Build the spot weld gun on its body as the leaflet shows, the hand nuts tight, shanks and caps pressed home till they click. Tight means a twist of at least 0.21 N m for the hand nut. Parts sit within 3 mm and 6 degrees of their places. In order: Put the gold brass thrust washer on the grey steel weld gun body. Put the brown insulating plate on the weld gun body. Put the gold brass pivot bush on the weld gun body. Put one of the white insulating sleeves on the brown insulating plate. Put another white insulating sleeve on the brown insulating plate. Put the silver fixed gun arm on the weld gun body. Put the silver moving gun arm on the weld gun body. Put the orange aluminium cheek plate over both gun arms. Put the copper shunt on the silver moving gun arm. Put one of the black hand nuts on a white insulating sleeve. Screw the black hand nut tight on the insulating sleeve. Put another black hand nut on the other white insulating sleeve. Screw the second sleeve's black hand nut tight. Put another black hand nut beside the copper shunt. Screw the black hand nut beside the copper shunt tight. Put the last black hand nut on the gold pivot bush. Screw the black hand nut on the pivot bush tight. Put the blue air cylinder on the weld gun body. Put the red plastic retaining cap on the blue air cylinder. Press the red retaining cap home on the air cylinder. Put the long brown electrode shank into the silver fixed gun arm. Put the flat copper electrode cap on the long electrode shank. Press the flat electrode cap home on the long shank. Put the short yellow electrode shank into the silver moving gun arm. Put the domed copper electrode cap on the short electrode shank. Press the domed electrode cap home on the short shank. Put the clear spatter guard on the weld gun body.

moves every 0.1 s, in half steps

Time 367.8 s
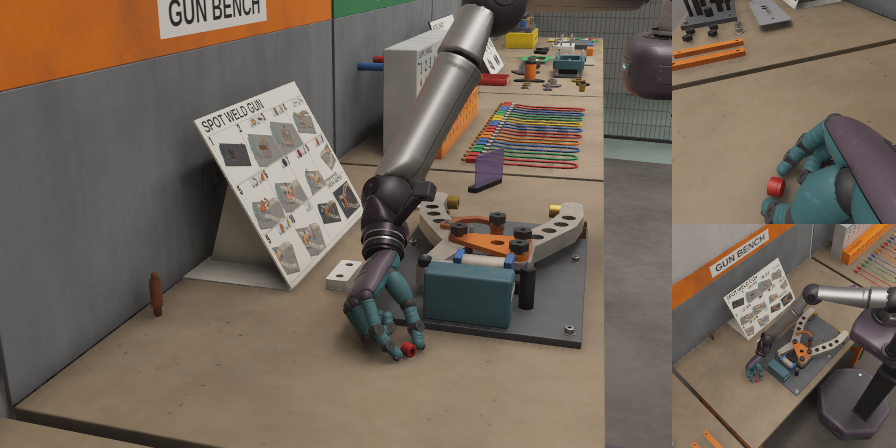C518 R522613477544574449424500435013t516527625i515566626m506544574r490540566l479539559e563510560

Rt499505500i500494500
Rt499505500i500494500
Rt499506500i501494500
Rt499506499i501493499
Rt499505498i501494498
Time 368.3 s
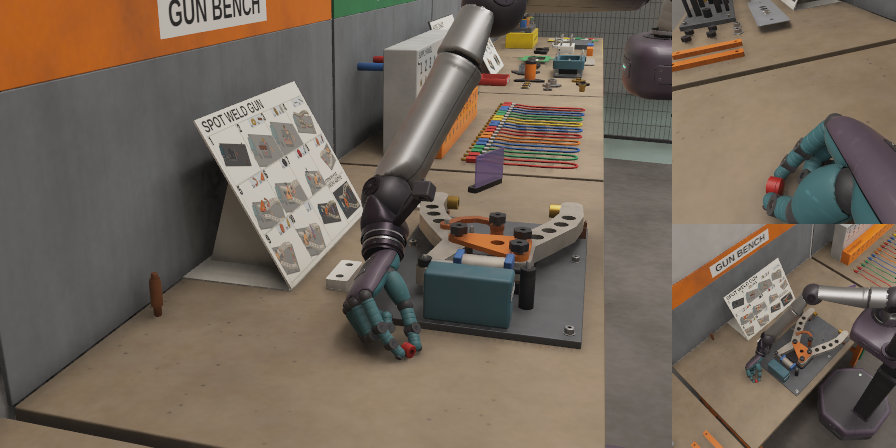C518 R522612477543574449424500435005t516532625i516560627m506544574r490540566l479539559e563510560

Rt499509497i501490497m500500498r500500498l500500498
Rt500514495i502487495m500500497r500500497l501500497
Rm500500497
Rt500514496i502487495m500500497r500500497l501501497
Rm500500497r500500497
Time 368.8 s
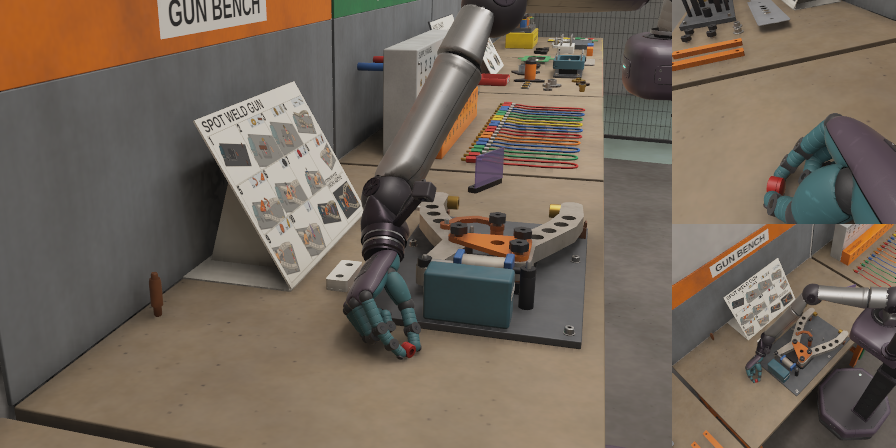C518 R522613477543574449424500435004t517533624i516559626m506544571r490540563l479540556e563510560

hold
Rm500500497r500500497l500500498
hold
Rm500500497r500501497l500500498
hold
R504496502m500500497l500501498
R504472502m500500497r499501498
R505442502503500503500e495436502
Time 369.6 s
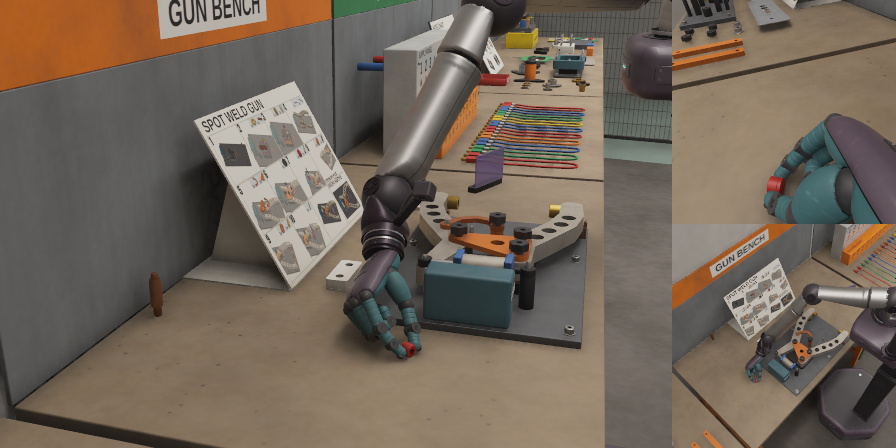C518 R522612477544574449424500435004t516533624i516559626m506544564r490541557l479541552e563509560

R515406506509500509500t500509497i501490497m500501498r499501499l500501499
R529388513517498516500t501508498i501492498m500501500r500501500
R543396521526498525500t501510497i501490497
R554416526533496530500t501511497i502489497
R561440529536496533500t501512497i502487496
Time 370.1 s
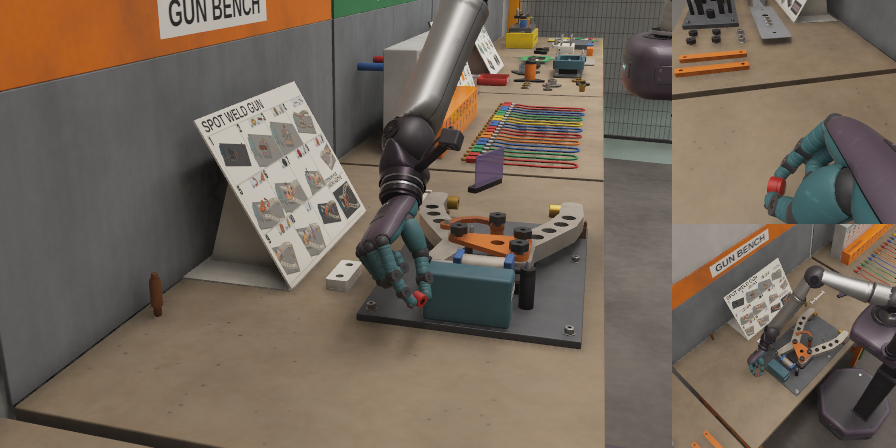C518 R526594479534584459424499435005t516533624i516559626m507545563r490543556l478542551e563484566

R564458528537496534500t501514496i502486495m500500499
R566470529539496535500
R564476528539494535500
R562478527539496535500r500501499
R560480527537496536500
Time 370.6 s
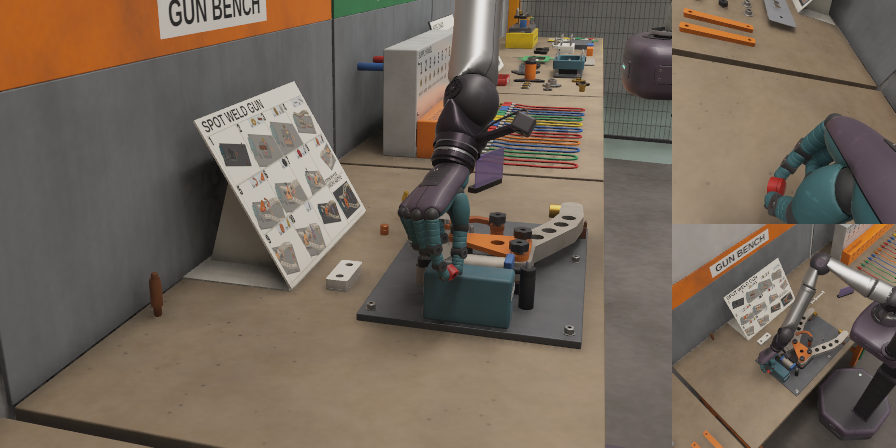C518 R538589486513598484426499433005t516533625i516559626m507545563r490543556l478542551e562482582

R560484527537496536500
R560486527537496536500
R560488527537498536500e506474448
R560488527538498538500e507474435
R560490528538498537500e509478425
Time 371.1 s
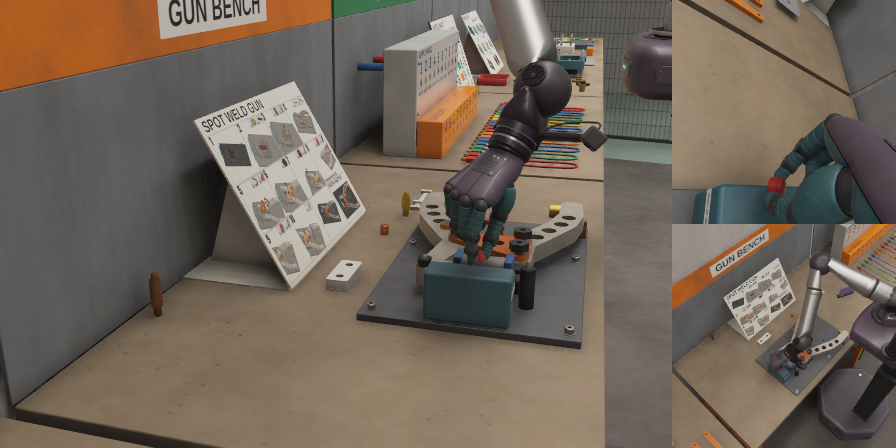C518 R549586492488599509428498431005t516533625i516559626m507545563r490543556l478542551e563477575

R560490527538498537500
R560490528538496537500
R562492527538496537500
R561492529538498537500
R562494527537498536500
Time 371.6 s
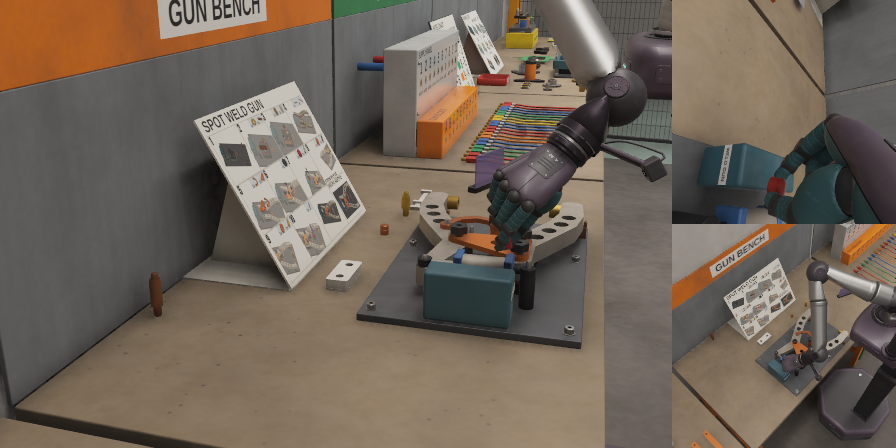C518 R558584498466589530430498428005t516533625i516559626m507545563r490543556l478542551e567474557

R560502528537498534500t502514496i502487496
R556512527536498533500e527542398
R545530522530498526500
R532542516520498520500
R517538510t501511497i502488496
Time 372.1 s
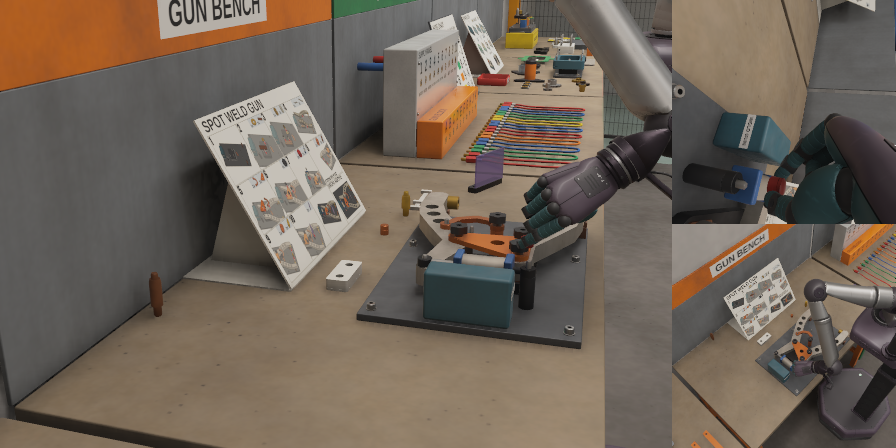C518 R568587504447569549432499427004t516533625i516559626m507545563r490543556l478542551e572481539

Rt501507498i501492497
Rt501506498i501493498m500499502r500499501l501499501
R504502502502500501500r500499502l501499502
Rm500499503r500499503
Rl500500502
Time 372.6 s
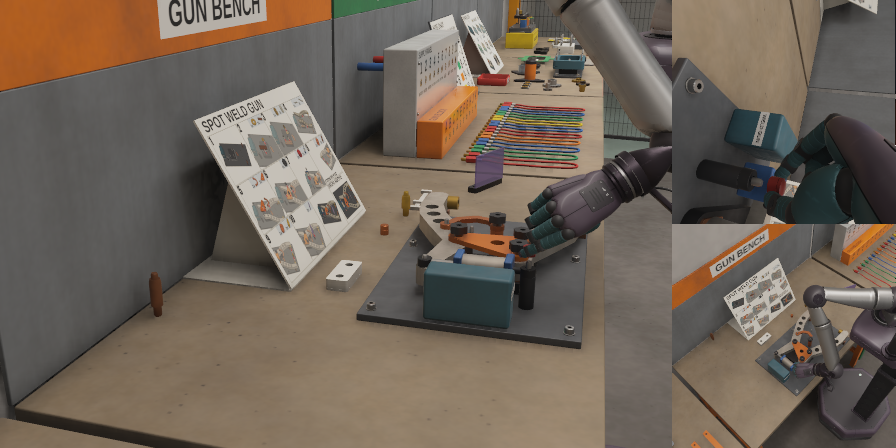C518 R569590504445567550432499427005t517532624i515560626m507544564r490542557l479541552e572485536

hold
R502502501
R501506503498500499500
R501510503
R501512503
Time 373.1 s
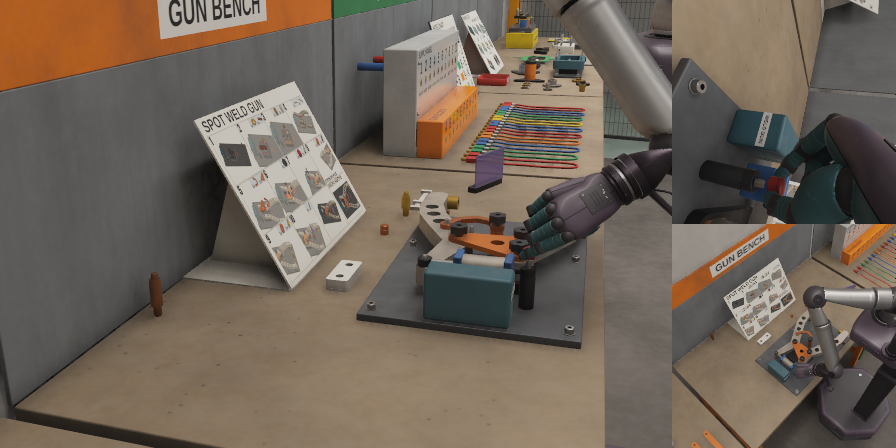C518 R569591504445567550432499427005t517532624i515560626m507544566r490542559l478541553e572485536

R502514501
R502514501
hold
hold
hold
R502500501
